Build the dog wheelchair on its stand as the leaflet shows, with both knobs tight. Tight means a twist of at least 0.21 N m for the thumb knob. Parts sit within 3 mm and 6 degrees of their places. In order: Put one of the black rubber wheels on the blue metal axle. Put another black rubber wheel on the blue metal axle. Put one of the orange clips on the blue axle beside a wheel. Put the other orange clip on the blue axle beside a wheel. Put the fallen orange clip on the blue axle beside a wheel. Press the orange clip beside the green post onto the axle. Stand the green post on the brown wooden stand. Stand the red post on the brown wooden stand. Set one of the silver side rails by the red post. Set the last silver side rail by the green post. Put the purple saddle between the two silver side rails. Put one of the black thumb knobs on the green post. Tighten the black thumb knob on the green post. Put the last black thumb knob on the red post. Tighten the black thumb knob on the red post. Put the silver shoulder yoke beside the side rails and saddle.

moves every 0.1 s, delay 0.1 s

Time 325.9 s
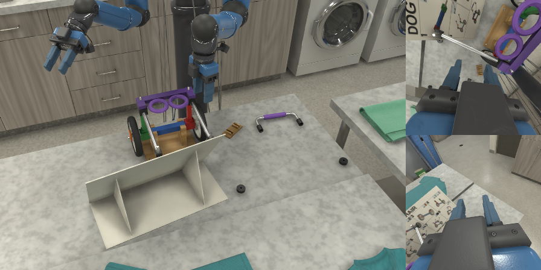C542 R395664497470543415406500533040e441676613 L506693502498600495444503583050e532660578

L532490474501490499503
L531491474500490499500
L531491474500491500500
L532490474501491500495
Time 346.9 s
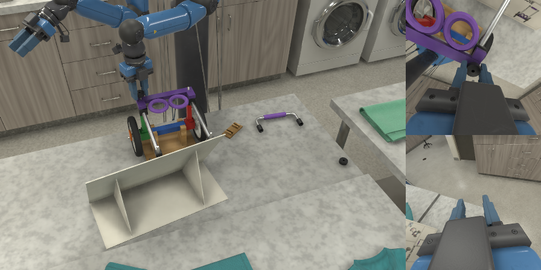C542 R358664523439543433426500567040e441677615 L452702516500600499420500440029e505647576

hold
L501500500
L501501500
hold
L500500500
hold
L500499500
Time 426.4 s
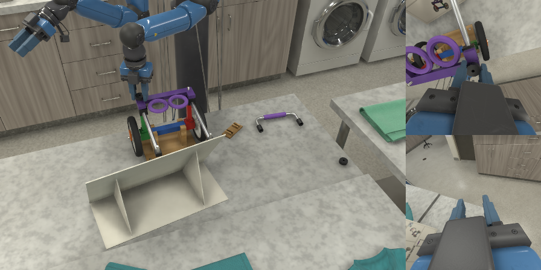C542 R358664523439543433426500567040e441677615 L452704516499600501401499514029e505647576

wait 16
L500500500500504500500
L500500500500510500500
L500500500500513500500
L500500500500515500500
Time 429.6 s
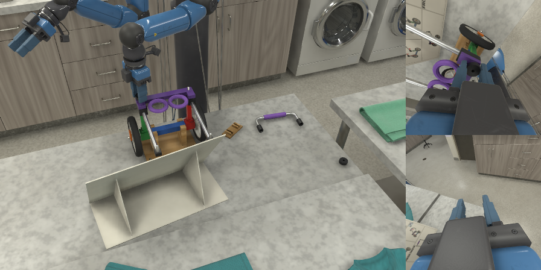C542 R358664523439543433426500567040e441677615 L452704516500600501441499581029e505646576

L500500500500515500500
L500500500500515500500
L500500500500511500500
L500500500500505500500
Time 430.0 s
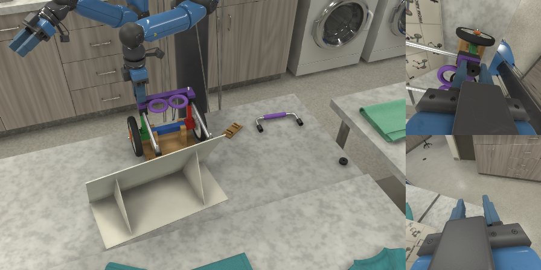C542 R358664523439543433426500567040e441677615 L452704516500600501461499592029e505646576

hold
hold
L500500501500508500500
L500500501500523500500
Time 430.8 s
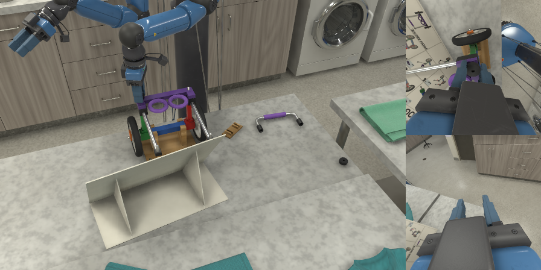C542 R358664523439542433426500567040e441677615 L452704516500600501513499599029e505646576

L500500500500536501500
L501500500500536501500
L500500500499536500500
L500500501499536500500
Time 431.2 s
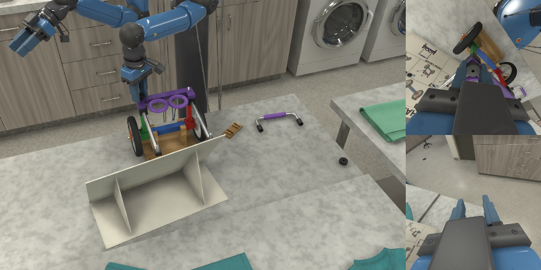C542 R358664523439543433426500567040e441677615 L452704516500600501564500577029e505647576

L500500501500537500500
L501500500500537500500
L501500500500536501500
L501500500500536500500
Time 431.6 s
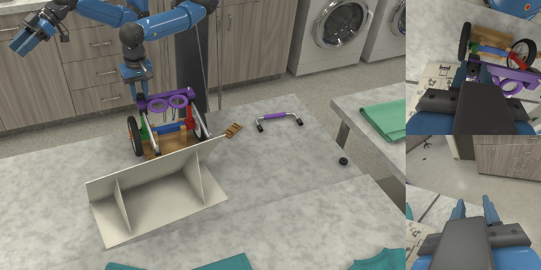C542 R358664523439543433426500567040e441677615 L452705516500600500595500532029e505647576

L501500501500536500500
L500500501500528500500
L500500500500514500500
hold
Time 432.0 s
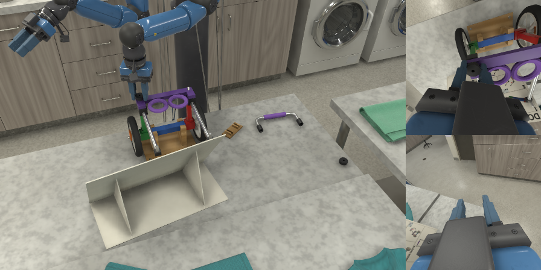C542 R358664523439543433426500567040e441677615 L452705516500600500599500487029e505647576

hold
L500500500500500500516
hold
hold
hold
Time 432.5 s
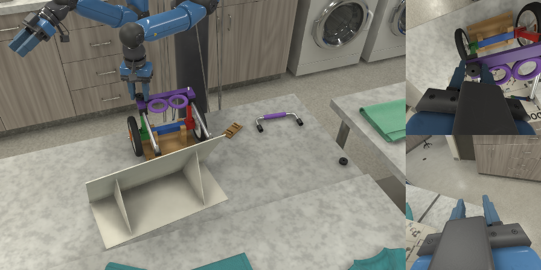C542 R358664523439543433426500567040e441677615 L452705516500600500599500486042e505647576

hold
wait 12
L500499500500493500500
L500499500500481500500
L500500500500473500500
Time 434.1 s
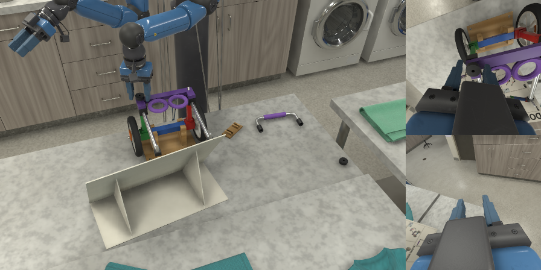C542 R358664523439543433426500567040e441677615 L452705516500600500600500490045e505647576

L501500500500470500500
L501500500500469500500
L500500500500470500500
L500500501500470500500
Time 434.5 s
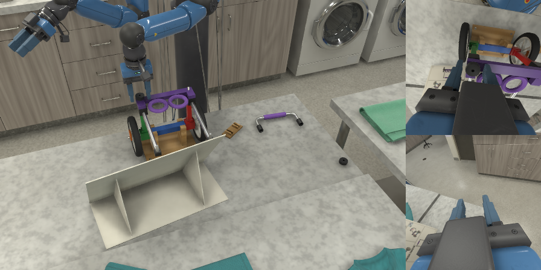C542 R358664523439543433426500567040e441677615 L452705516500600500594500534045e505647576

L500499501500470500500
L500500500500470500500
L500500500501470500500
L500499500501470500500
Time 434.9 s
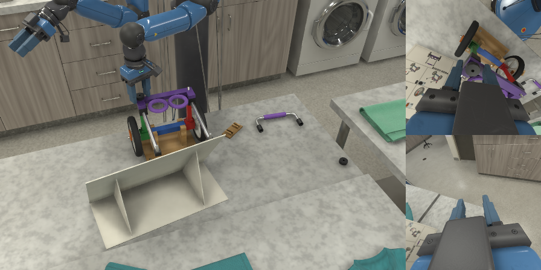C542 R358664523439543433426500567040e441677615 L452705516500600500569500573045e505647576

L500499500500471500500
L500500500500471500500
L500500501500470500500
L500500500500470500500
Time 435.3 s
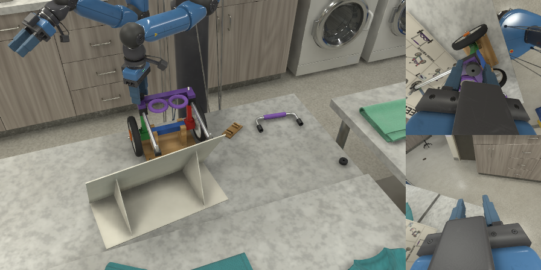C542 R358664523439543433426500567040e441677615 L452705516499600501529500596045e505647576

L500500500500470500500
L500499500500470500500
L501500500500470500500
L500500500501470500500
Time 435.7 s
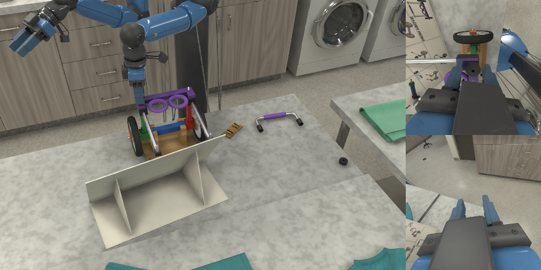C542 R358664523439543433426500567040e441677615 L452704516499600500483500599045e505647576

L500500500501470500500
L500499500500470500500
L500499501500470499500
L500500501500470500500
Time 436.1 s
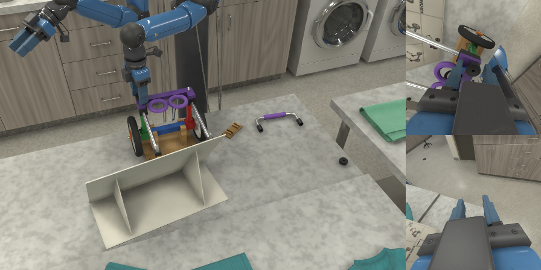C542 R358664523439543433426500567040e441677615 L452705516499600500440499580045e505647576

L500500500500470500500
L500500500500470500500
L500499500500471500500
L500500500500471500500
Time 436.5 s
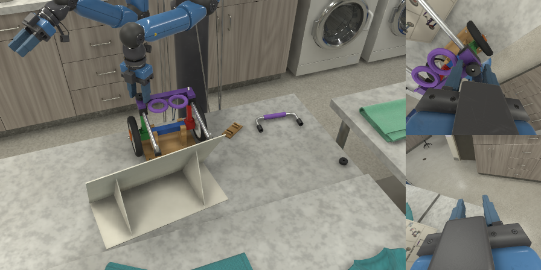C542 R358664523439543433426500567040e441677615 L452705516499600500411499545045e505647576

L500500500500477500500
L500500500500489500500
hold
hold
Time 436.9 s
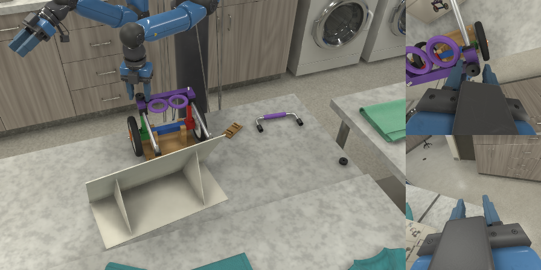C542 R358664523439543433426500567040e441677615 L452705516499600500401499514045e505647576

L501499501
hold
hold
L500500500
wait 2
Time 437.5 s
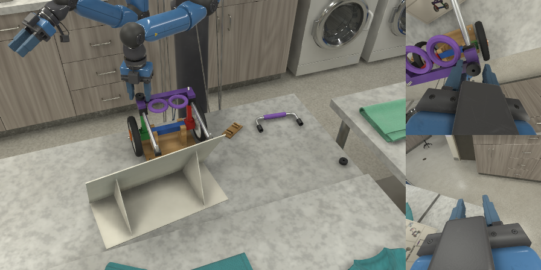C542 R358664523439543433426500567040e441677615 L452705516499600500401499514045e505647576

L500500500500500500496
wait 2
L500499500500500500496
hold
L500500501500500500496
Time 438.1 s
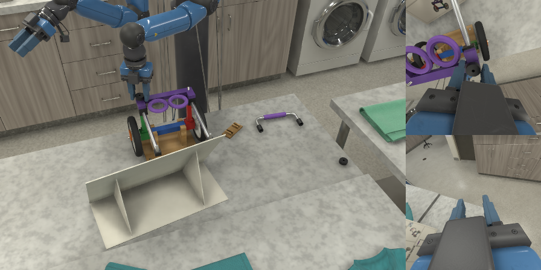C542 R358664523439543433426500567040e441677615 L452705516499600500401499514037e505647576

hold
L500500500500500500496
hold
L500499500500500500496
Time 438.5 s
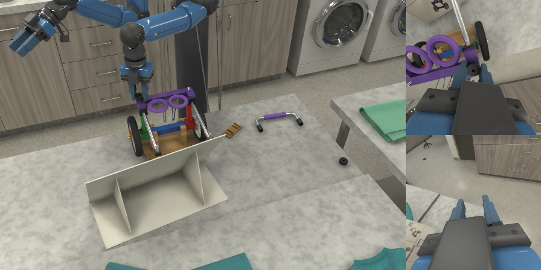C542 R358664523439543433426500567040e441677615 L452705516499600500401499514030e505647576

hold
hold
hold
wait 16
L500499500500509500500
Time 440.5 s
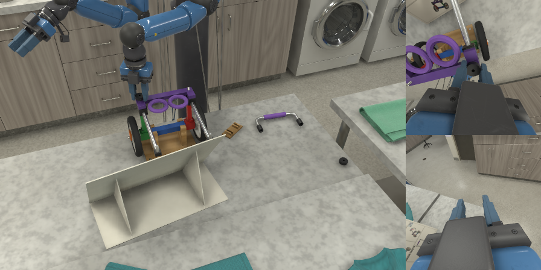C542 R358664523439543433426500567040e441677615 L452705516499600500401499514029e505647576

L500499500500525500500
L500499500500535500500
L500499500500533500500
L500499500500523500500
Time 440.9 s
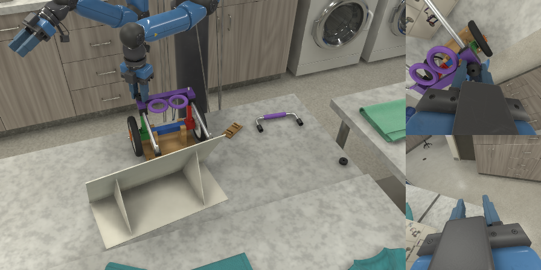C542 R358664523439543433426500567040e441677615 L452705516500600500413499550029e505647576

L500500500500516500500
L500500501500513500500
L500500501500513500500
L500500500500513500500
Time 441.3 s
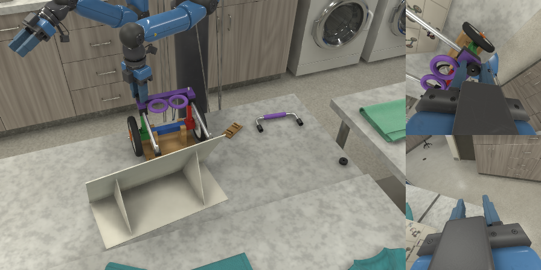C542 R358664523439543433426500567040e441677615 L452705516500600501428499570030e505647576

L501500500500513500500
L501500500500513501500
L500500500500513500500
L500500501500519500506
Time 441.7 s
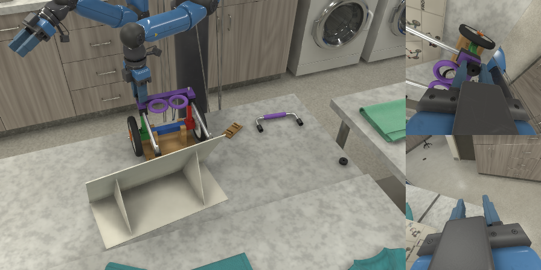C542 R358664523439543433426500567040e441677615 L452705516499600501443499582029e505647576

L500500501500530500500
L500499500500537500500
L500500500500486500500
hold
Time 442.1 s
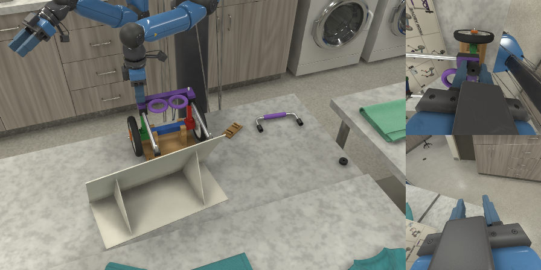C542 R358664523439543433426500567040e441677615 L452705516500600501476499597029e505647576

hold
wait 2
L500500501500500500500
hold
L501499501500501500500
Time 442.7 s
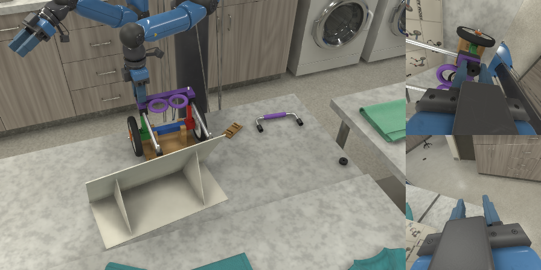C542 R358664523439543433426500567040e441677615 L452705516500600500454499589028e505647576

hold
L500499500
L500498500
hold
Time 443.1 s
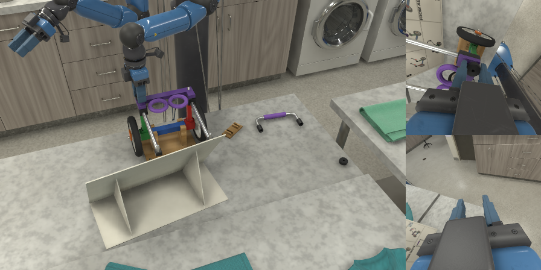C542 R358664523439543433426500567040e441677615 L452705516500600500455499589028e505647576

hold
L500497500
L500497501
hold
hold
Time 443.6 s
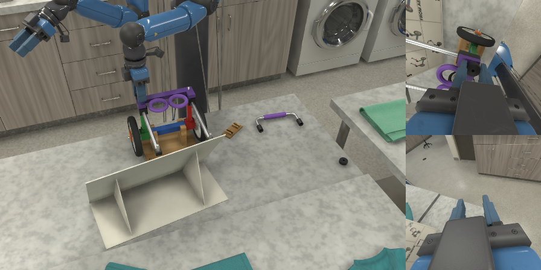C542 R358664523439543433426500567040e441677615 L452704516499600501455499589028e505647576

hold
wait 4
L500499500
L500500500
hold
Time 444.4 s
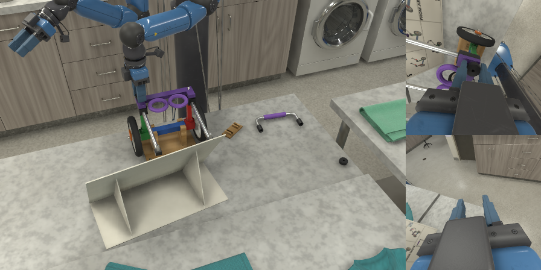C542 R358664523439543433426500567040e441677615 L452704516499600500455499589028e505647576

L501500500
hold
L500500501
hold
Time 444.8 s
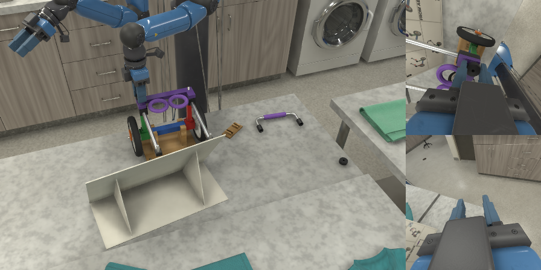C542 R358664523439543433426500567040e441677615 L452705516499600501455499589028e505647576

L500501501
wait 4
L501501500
hold
hold
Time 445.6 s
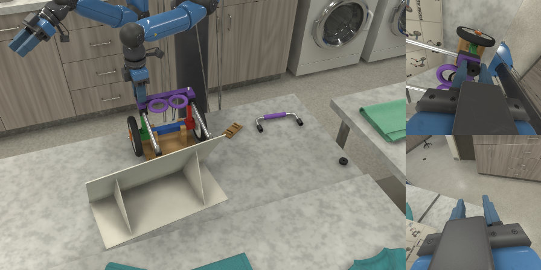C542 R358664523439543433426500567040e441677615 L452705516500600500455499589028e505647576

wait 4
L501502500
hold
L500503500
hold
hold
L500504501
hold
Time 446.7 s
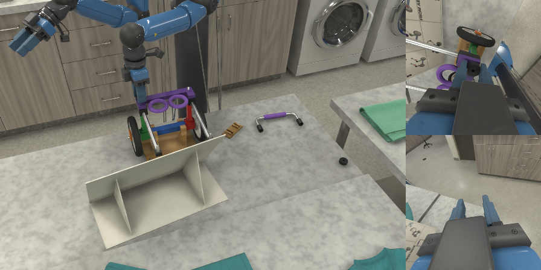C542 R358664523439542433426500567040e441677615 L452705516500600500455499589028e505646576

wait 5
L500503500500500500490
hold
L500502500
L500501500
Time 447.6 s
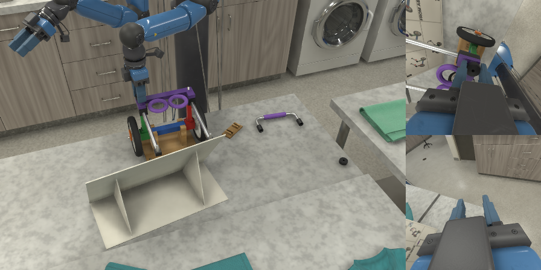C542 R358664523439542433426500567040e441677615 L452705516500600500455500589028e505647576

L500501500500501500500
hold
L500501500500502500500
hold
L500501500500503500500
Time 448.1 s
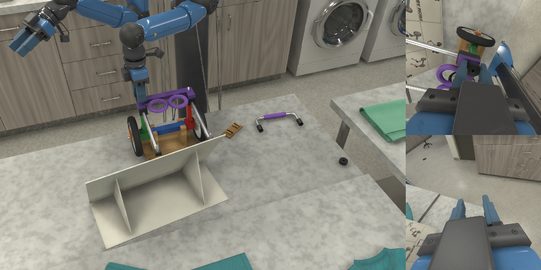C542 R358664523439542433426500567040e441677615 L452705516500600500456500590028e505647576

hold
L500501500500502500500
L500501500500503500500
hold
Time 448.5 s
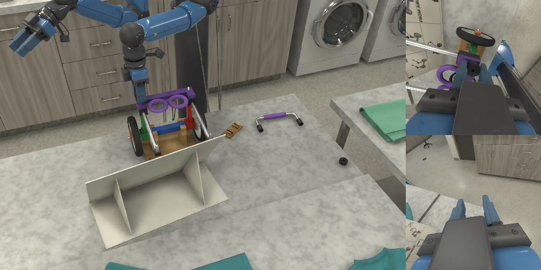C542 R358664523439542433426500567040e441677615 L452705516500600500458500591028e505647576

L500501500500502500500
L500501500500503500500
hold
L500501500500502500500
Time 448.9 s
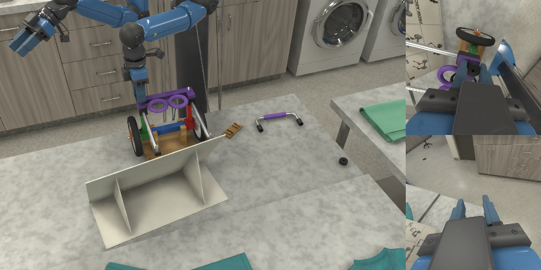C542 R358664523439542433426500567040e441677615 L452705516500600500460500592028e505647576

L500502500500503500500
hold
hold
hold
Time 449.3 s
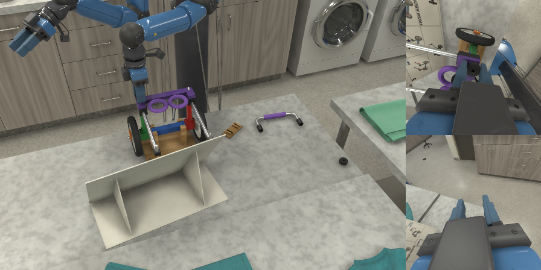C542 R358664523439542433426500567040e441677615 L452705516500600500462500593028e505647576

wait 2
L500501500501502500500
L500501500501503500500
L500501500500504500500
L501501501500505500500
